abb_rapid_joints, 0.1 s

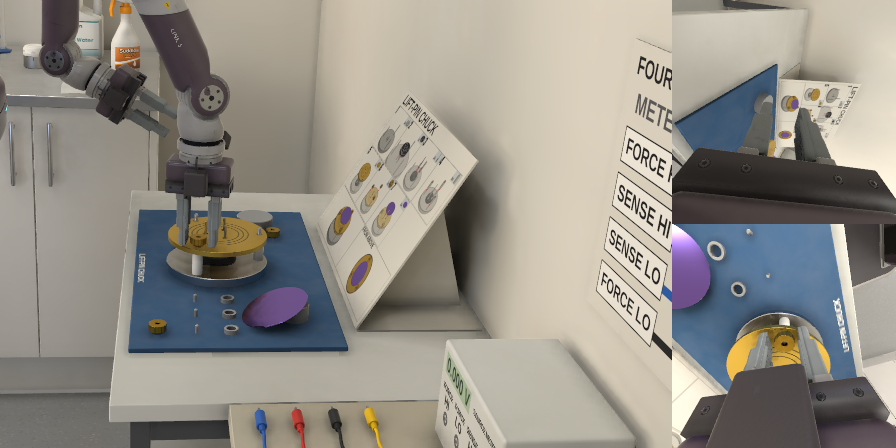R joints -18 34 38 81 -1 27 121, 446 -63 86, 0 -1 -100, -98 21 0, 34. L joints 51 14 66 101 -65 -64 -91, 399 318 161, 86 -23 -45, 44 -11 89, 30. Torso joints 844. Base. Camera 384 -1461 642, 18 92 -35, 98 -16 8
T_ROB_R: MoveAbsJ [-18.2,33.6,38.4,80.8,-0.5,27.2,121.0], vmax, fine, tool0;
T_ROB_R: g_MoveTo 34.2;
T_ROB_L: MoveAbsJ [51.0,14.0,65.9,101.3,-65.1,-63.7,-90.8], vmax, fine, tool0;
T_ROB_L: g_MoveTo 29.9;
Set_torso [843.7];
Set_base [0.0,0.0,0.0];

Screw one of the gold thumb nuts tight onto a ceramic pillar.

T_ROB_R: MoveAbsJ [-18.2,33.7,38.3,80.9,-0.7,27.0,91.1], vmax, fine, tool0;
T_ROB_L: MoveAbsJ [50.9,14.0,65.9,101.3,-65.0,-63.7,-90.9], vmax, fine, tool0;
Set_base [-0.1,-0.1,0.0];
